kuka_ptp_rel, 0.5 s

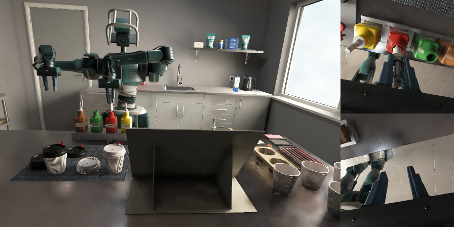R joints 115 95 -94 131 -77 107 38, 279 -379 262, 0 0 -100, 1 -100 0, 36. L joints 108 12 -100 104 106 -80 89, 369 -21 221, 0 0 -100, 0 -100 0, 14. Torso joints 508. Base. Camera 1460 233 467, -96 7 -27, 6 100 5

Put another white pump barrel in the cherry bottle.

L: PTP_REL {A1 -3.64, A2 -0.61, A3 -2.93, A4 0.61, A5 -4.42, A6 3.11, A7 1.26}
L: GRIP(0.0)
